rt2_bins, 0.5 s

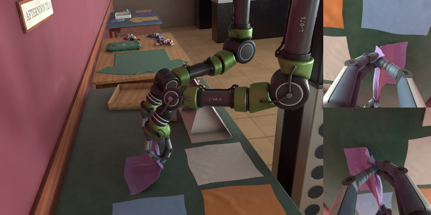R 465 -107 122, -2 0 -100, -100 0 2, 0, tips 0 -7 145, 12 3 147, -12 4 146. L 460 67 121, -2 1 -100, 100 0 -2, 0, tips 0 8 145, 12 -5 146, -12 -2 147. Base. Camera 513 968 743, -7 -90 -42, -99 11 -7

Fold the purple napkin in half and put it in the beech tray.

0 103 128 97 128 128 128 255 128 128 128 128 128 128 128 128 128 103 128 97 128 128 128 255 128 128 128 128 128 128 128 128 128 128 128 128
